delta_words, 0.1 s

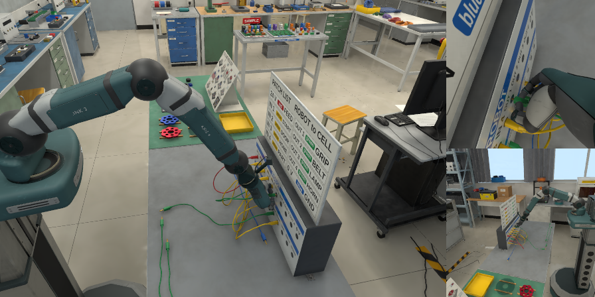R 182 729 732, 52 56 64, 15 68 -72, 1, tips 17 35 106, 18 58 108, 6 45 63. Base. Camera 889, 1 58 81, 100 -1 0

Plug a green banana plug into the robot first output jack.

R right 10 up 2 away 1 tipaway 0 close 1t503516491i503484489m500500500 B500500500
